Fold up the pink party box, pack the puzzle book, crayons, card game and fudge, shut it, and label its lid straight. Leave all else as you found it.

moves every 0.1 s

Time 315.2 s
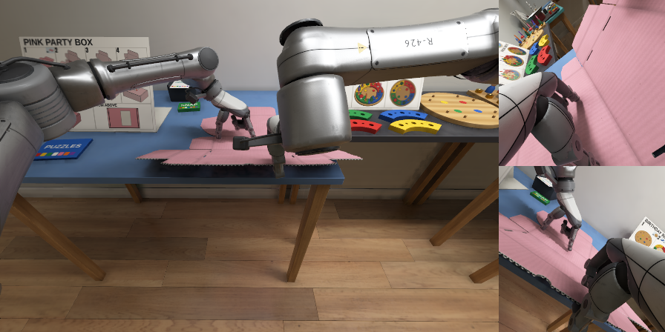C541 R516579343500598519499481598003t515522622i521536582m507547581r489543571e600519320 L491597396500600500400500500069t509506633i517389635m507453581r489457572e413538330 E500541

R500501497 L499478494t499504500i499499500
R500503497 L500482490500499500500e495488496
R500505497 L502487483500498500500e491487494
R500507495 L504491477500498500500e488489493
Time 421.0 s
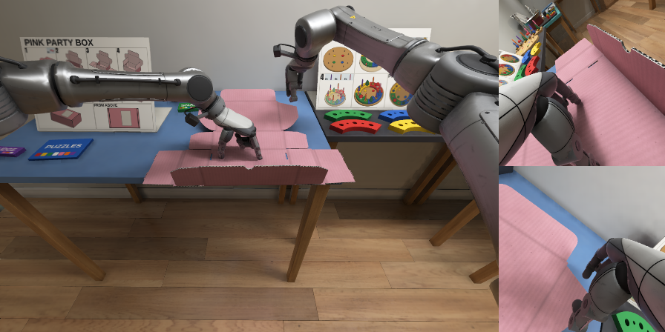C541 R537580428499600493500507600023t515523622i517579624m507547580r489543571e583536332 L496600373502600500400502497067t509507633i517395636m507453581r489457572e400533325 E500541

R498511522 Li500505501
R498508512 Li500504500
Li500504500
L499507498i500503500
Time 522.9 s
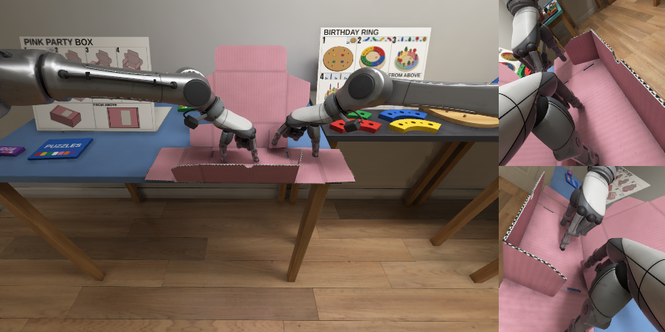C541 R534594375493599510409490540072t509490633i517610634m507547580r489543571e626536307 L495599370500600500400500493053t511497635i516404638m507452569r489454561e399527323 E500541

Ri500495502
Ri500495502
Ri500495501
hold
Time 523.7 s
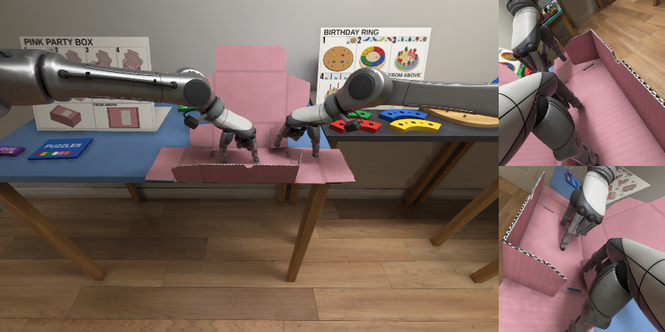C541 R534594375493599510409490540068t509490633i516601637m507547580r489543571e625536307 L495599370500600500400500493053t511497635i516404638m507452569r489454562e399527323 E500541

hold
Ri500501499
Ri500503499
Ri500504499
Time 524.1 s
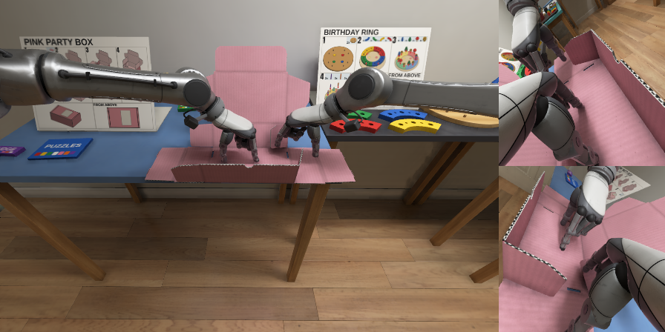C541 R534594375493599510409490540068t509490633i516601637m507547580r489543571e625536307 L495599370500600500400500493053t511497635i516404638m507452569r489454562e399527323 E500541

Ri500504499
Ri500504499
hold
hold
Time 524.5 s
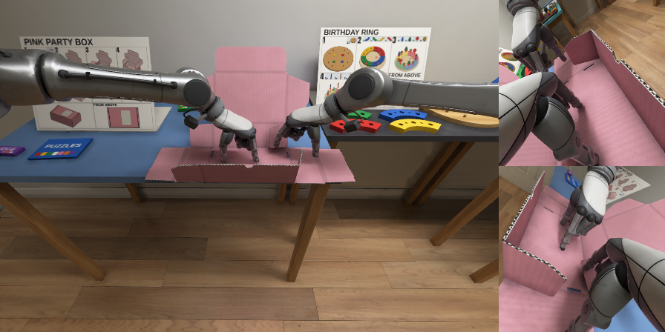C541 R534594375493599510409490540069t509490633i516604636m507547580r489543571e625536307 L495599370500600500400500493053t511497635i516404638m507452569r489454562e399527323 E500541

Ri501501500
hold
hold
Ri500499500
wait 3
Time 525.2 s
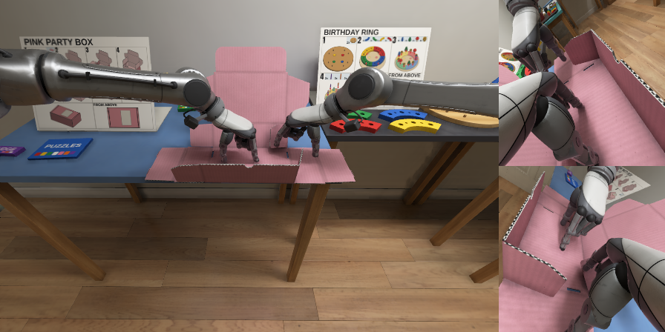C541 R534594375493599510409490540069t509490633i517603636m507547580r489543571e625536307 L495599370500600500400500493053t511497635i516404638m507452569r489454562e399527323 E500541

hold
hold
Ri499499500
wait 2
Ri500499501
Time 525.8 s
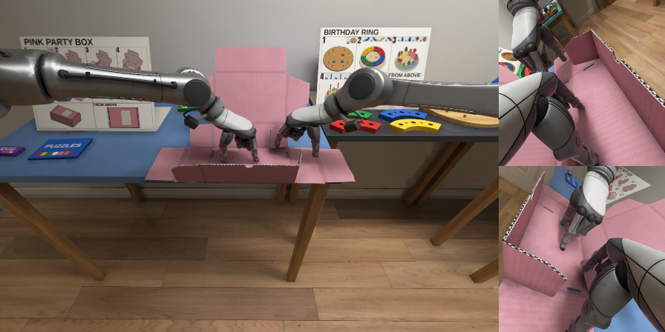C541 R534594375493599510409490540068t509490633i516602636m507547580r489543571e626536307 L495599370500600500400500493053t511497635i516404638m507452569r489454562e399527323 E500541

Ri500499501
hold
hold
Ri500502499
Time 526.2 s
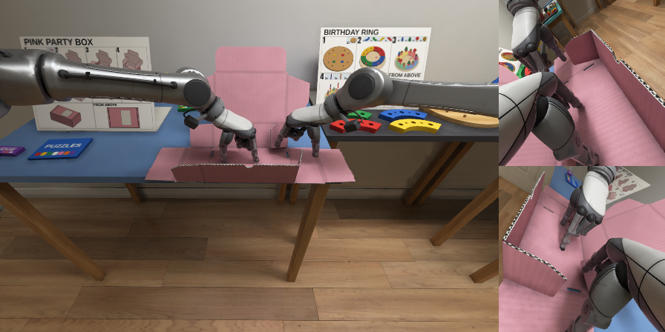C541 R534594375493599510409490540067t509490633i516601637m507547580r489543571e626536307 L495599370500600500400500493053t511497635i516404638m507452569r489454562e399527323 E500541

Ri500503499
Ri500504499
Ri500504499
hold
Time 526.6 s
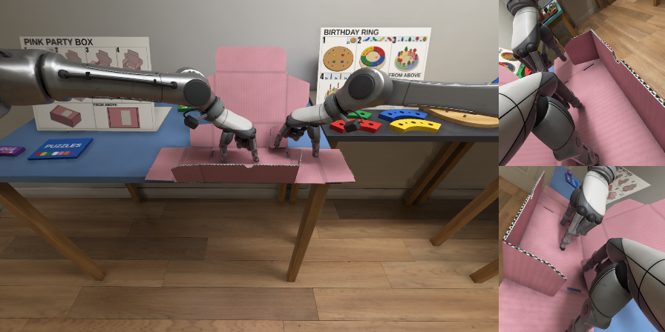C541 R534594375493599510409490540069t509490633i516603636m507547580r489543571e625536307 L495599370500600500400500493053t511497635i516404638m507452569r489454562e399527323 E500541

R502499497
R505498493
R510496491
R515495491498500501500i501500500
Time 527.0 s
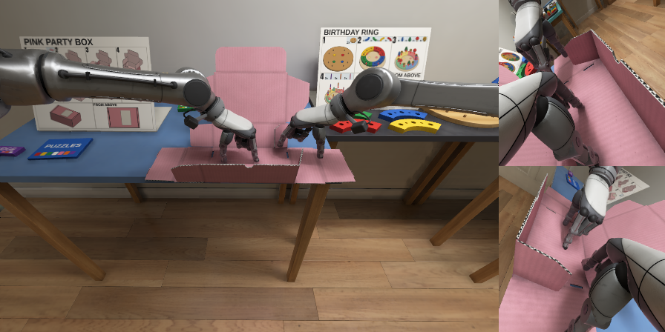C541 R537593372493599510409489540070t509490633i516605636m507547580r489543571e628535305 L496599370500600500400500493053t511497635i516404638m507452569r489454562e399527323 E500541

R519496492497500501500
R521498494497499501500i500504499
R521499498496499501500i499507499 Lt499499500i500498499r500499499
R519500502494500502500i499507499
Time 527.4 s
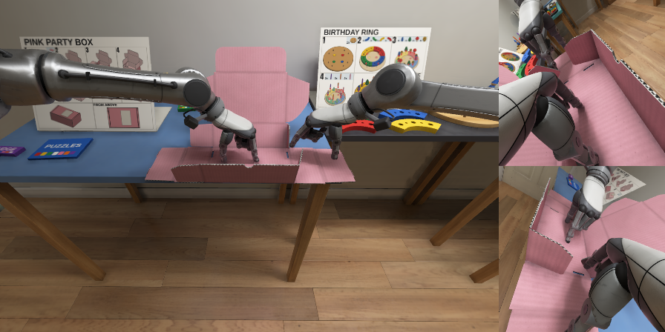C541 R547592370491599505409490540072t509490633i516610635m507547580r489543571e633537299 L495599370500600500400500493053t511497635i516404638m507452569r489454561e399527323 E500541

R517501506492500502500
R517502509489499502500
R516502511488499502500
R514503512488499502500 Lt499500500m500499499
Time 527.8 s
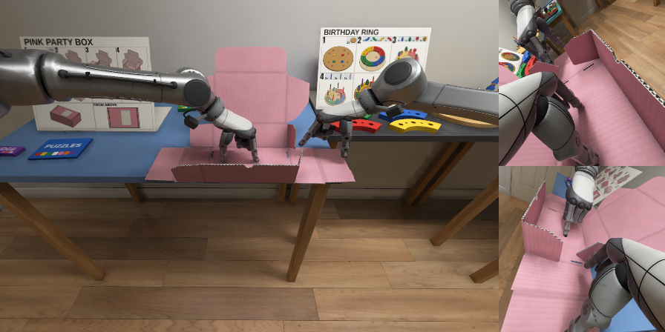C541 R554593373487598489409492541072t509490633i516610635m507547580r489543571e632541301 L495599370500600500400500493053t511497635i516404638m507452569r489453561e399527323 E500541

R509503508492499501500
hold
Lt499499500
Lt499499500i500498499
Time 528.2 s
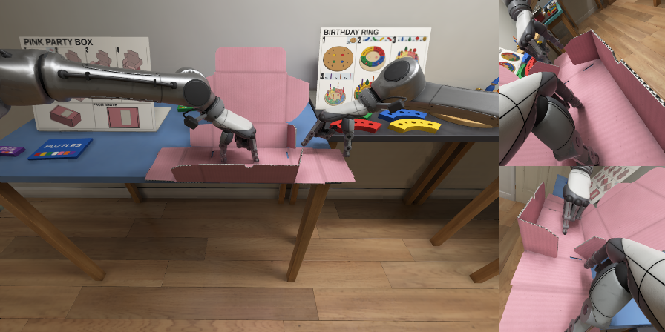C541 R556594374486598484409494540072t509490633i516610635m507547580r489543571e631542303 L495599369500600500400500493053t511497635i516404638m507451568r489453561e399527323 E500541

Lt499499500
R499500493502500499500 Lt499499500
R500500483506499497500e510490487 Lt499499500
R500498476510498495500 Lt499499500
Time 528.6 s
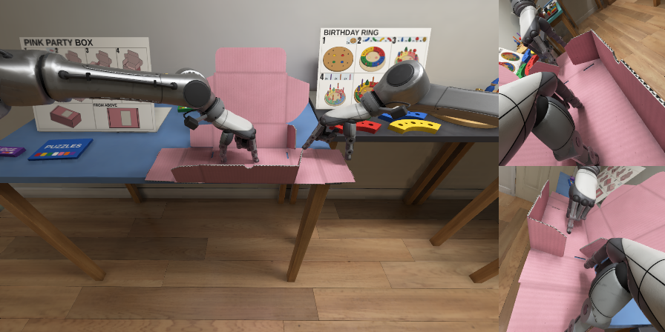C541 R556595370489599490408494539072t509490633i516610635m507547580r489543571e633541300 L495600369500600500400500493053t511497635i516404638m507451568r489453561e399528323 E500541

R500498474511498495500
R499500474510498495500
R497502475510498496500
R495503476510498496500
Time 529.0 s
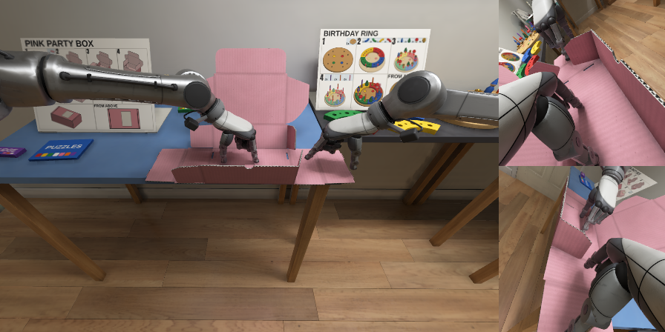C541 R556596360497600506407495536072t509490633i516610635m507547580r489543571e639536290 L495600370500600500400500493053t511497635i516404638m507451568r489453561e399528324 E500541

R493502477509499496500
R490501486505499498500
R487500499498499502500 Lt499500500
R483500507494499504500 Lt499500500m500501501
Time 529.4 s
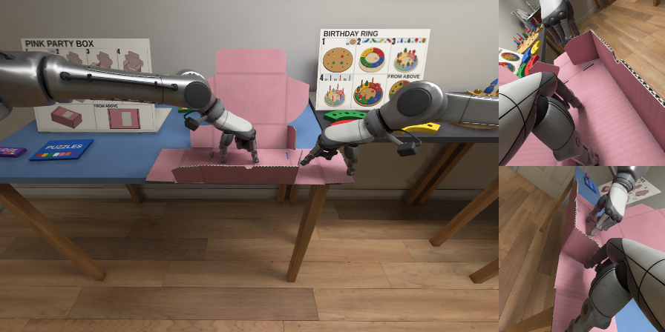C541 R551596357497599510406494534072t509490633i516610635m507547580r489543571e640534288 L495600370500600500400500493053t511497635i516404638m507451568r489453561e399528324 E500541

R481499508494500503500 Lt499500500
R481498506494500502500 Lt499500500r500501501
R481498503494499502500 Lt499499500
R481498500494499503500i500503499
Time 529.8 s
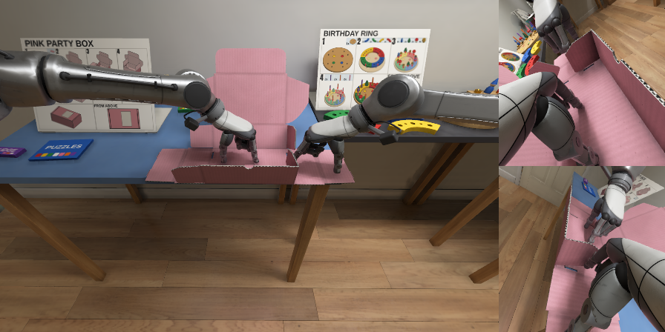C541 R543596358493600500406494534072t509490633i516610635m507547580r489543571e635536296 L495600370500600500400500493053t511497635i516404638m507452569r489454562e399528324 E500541

R482499497496500502500i500504499
R483501495497500501500
R485502493i500503499
R487502493
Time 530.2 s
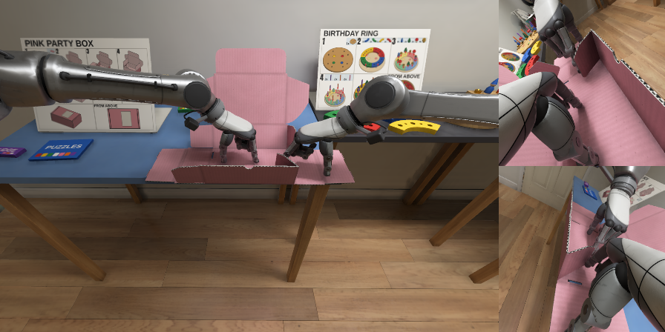C541 R537596356492600497406494534073t509490633i516613634m507547580r489543571e632537300 L495600370500600500400500493053t511497635i516404638m507452569r489454562e399528323 E500541

R489501493
R491500493
R492500494
R494500496i501500500
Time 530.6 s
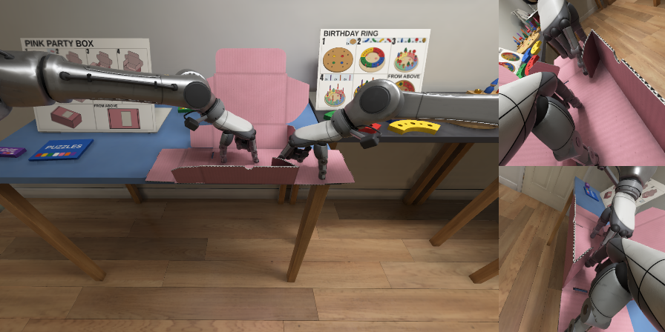C541 R533597353492600497406493534074t509490633i516613634m507547580r489543571e631536301 L495600370500600500400500493053t511497635i516404638m507452569r489454562e399528324 E500541

R497501498
R501501502
R505501507
R509500510
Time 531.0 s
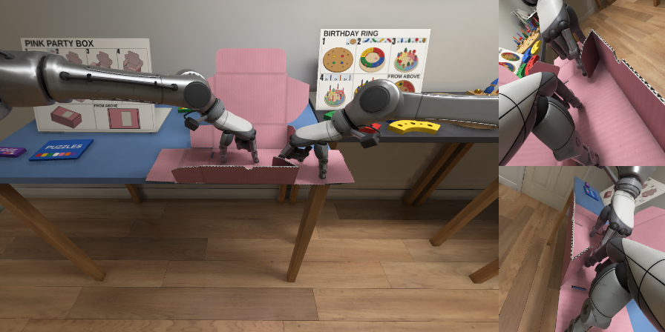C541 R535597355492600497406493534074t509490633i517613634m507547580r489543571e631537301 L496600370500600500400500493053t511497635i516404638m507452569r489454562e399528324 E500541

R513499511
R516500509501500500500i500499500 Lt499500500i500497499
R518500507503500499500
R517500504505501498500
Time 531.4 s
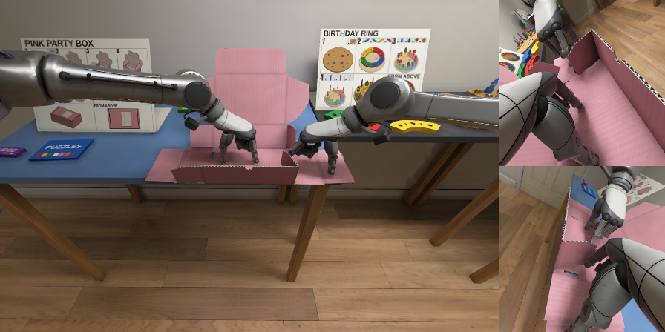C541 R542597359492600500406493534073t509490633i517612634m507547580r489543571e633538299 L495600370500600500400500493053t511497635i516404638m507452569r489454562e399528323 E500541

R517500502506501498500
R517501499505500498500
R515500497505500498500 Lt499499500i501498499
R514500495505500497500
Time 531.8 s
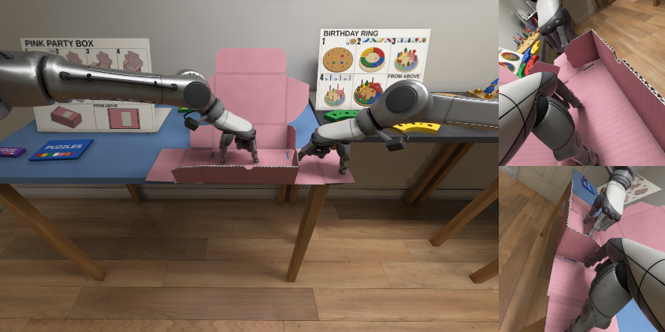C541 R549597359495600508406493534073t509490633i517612634m507547580r489543571e638537293 L495600370500600500400500493053t511497635i516404638m507452569r489454562e399528323 E500541

R514500492505500496500
R511499494504501497500
R504499497
hold
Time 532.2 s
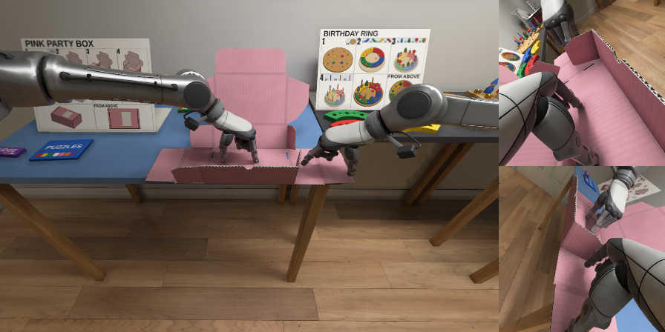C541 R553597357498599513406494535073t509490633i517612634m507547580r489543571e640535288 L495600370500600500400500493053t511497635i516404638m507452569r489454562e399528324 E500541

hold
R499499500 Lt499500500
hold
hold
hold
Lt499499500i500498499
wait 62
Ri502500501m500500507r500500502
Ri504500501m499508529r500497517
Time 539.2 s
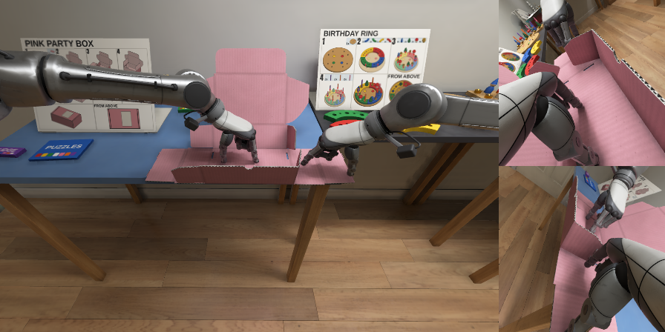C541 R553597357499599512406494534073t509490633i517612634m507547582r489543572e640535288 L495600370500600500400500493053t511497635i516404638m507452569r489454562e399528324 E500541

Ri507500501m499536549r498518548
Ri506500500m500561543r497554556
Ri502500500m501555522r498568537
Ri501500500r502543512
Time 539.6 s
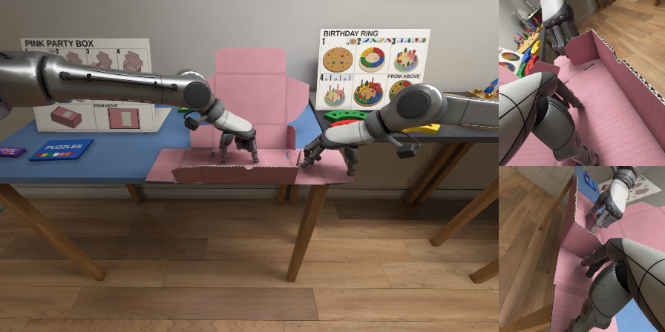C541 R553597357499599512406494534099t509490633i524610636m506602635r486590633e640535288 L495600370500600500400500493053t511497635i516404638m507452569r489454562e399528324 E500541

Ri501503499m500511500r502519499
Rr501509498
R500497499t501505501i501500500m500496500r500502499
R501488499t501509501i500497500m500491500r500495500
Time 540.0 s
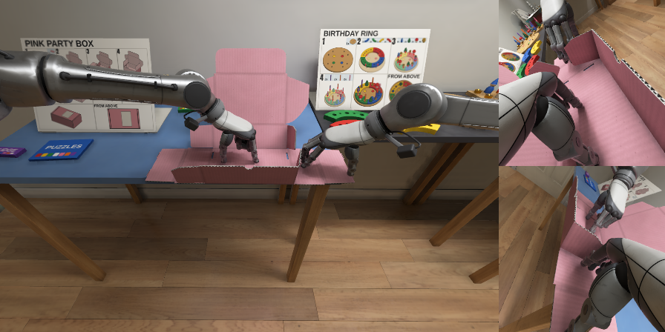C541 R553597357499599512406494534103t509491633i525610636m506611635r488611631e640535288 L495600370500600500400500493053t511497635i516404638m507452569r489454562e399528324 E500541

R502480499t502511501i500493500m500489500r500490500
R503477499t502511500i500493499m500489500r500489500
R502476500499499500500t502510500m500489500r500489500
R500474503496497500500t502510500i500495499m500489500r500489500
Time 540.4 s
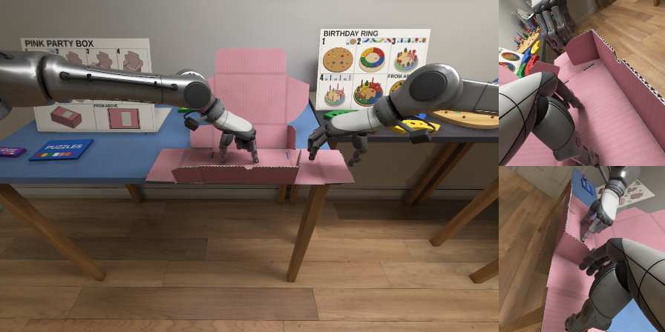C541 R555588357498599512406494534077t511506634i525600636m506597635r488597632e641532286 L495600370500600500400500493053t511497635i516404638m507452569r489454562e399528324 E500541

R497474506494496500500t502510500i500493500m500489500r500489500
R494475507492494501500t502510500i500491500m500490500r500495500
R491477509491493501500t501503500i500490500m500495500r500495500
R486483515490492501500t500503500i500490500m500497500r500496500
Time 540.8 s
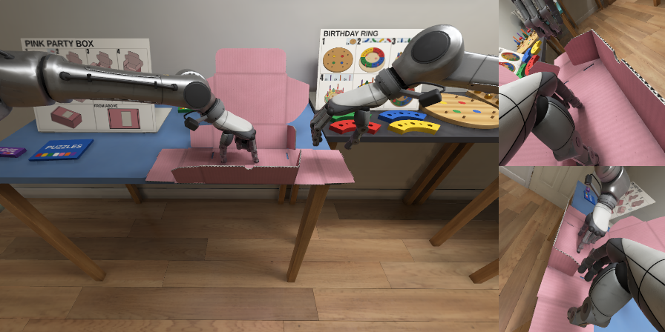C541 R553577359496600501404496526055t513516634i525590636m506584635r488587632e636531293 L495600370500600500400500493053t511497635i516404638m507452569r489454562e399528324 E500541

R481490521490492501500t500502500i500495500e471502538
R479496525490492500500t500499500i501500500m501500500e466504540
R479499525491492500500t500507499i500497499m500497499e464507539 Lt499500500
R479502525491493500500t500501500i500498500m500499500e462509537
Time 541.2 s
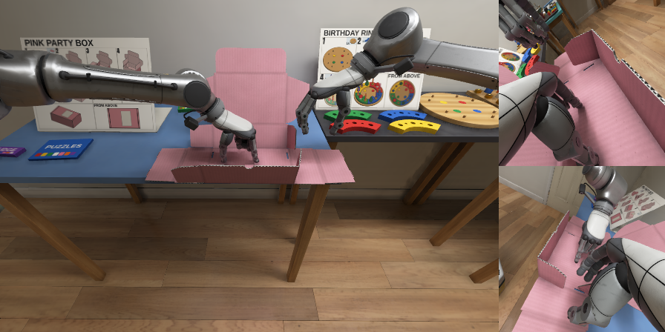C541 R545574369496599485401498514050t513518634i525585635m507583635r488584632e623532309 L495599370500600500400500493053t511497635i516404638m507452569r489454562e399528323 E500541

R479502524491493500500t500506500i500496500m500498500
R479500524491493500500t500498500i500500501m500501500
R480500525492494500500t500498500m500501500 Lt499499500
R481503524492494500500i500501500
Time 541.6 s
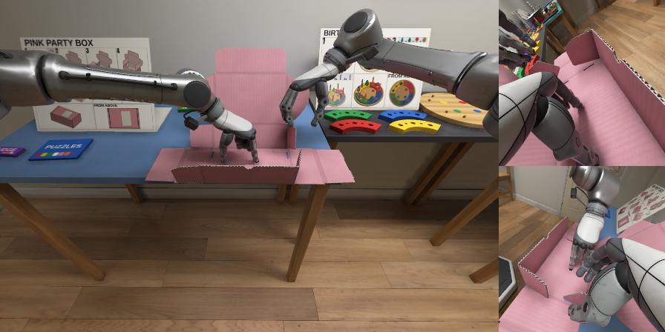C541 R537574379497595470400498504047t514520634i525583636m507583635r488584632e604536323 L496599369500600500400500493053t511497635i516404638m507452569r489454562e399527323 E500541

R483507520493494500500
R488515511
R493520502
R498521494
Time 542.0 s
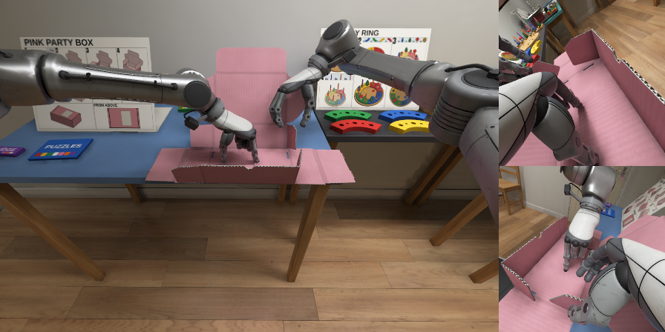C541 R531580384499593464400498499048t513519634i525583636m506583635r488584632e592541329 L496599369500600500400500493053t511496635i516403638m507452569r489454562e399527323 E500541

R499520489 Lt499500500i500498499
R500518488
R500516490
R500508494
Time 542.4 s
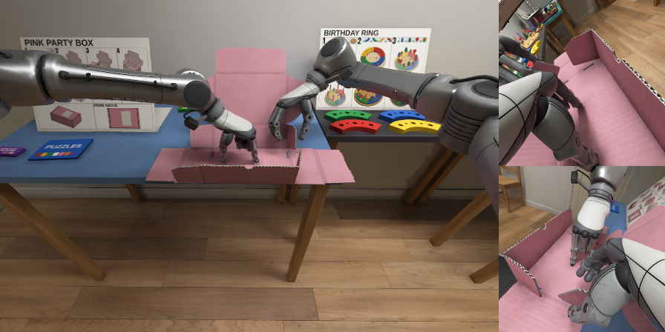C541 R531588380499593464400498499048t513519634i525583636m506583635r488584632e598545328 L495599369500600500400500493053t511497635i516404638m507452569r489454562e399527323 E500541

R500502498
hold
hold
R500502498
